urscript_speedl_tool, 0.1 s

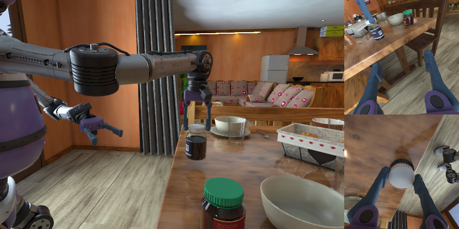R 83 172 631, 0 100 0, -100 0 6, 58. L -244 232 696, 77 31 -56, -59 0 -81, 100. Camera 317, 0 21 98, 100 0 0

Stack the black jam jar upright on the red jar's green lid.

speedl(in_tool([0.034, -0.003, -0.216, 0.00, 0.00, 0.00]), a=5) # right
rq_move(132) # right
speedl(in_tool([0.000, 0.000, 0.000, 0.00, 0.00, 0.00]), a=5) # left
rq_move(0) # left
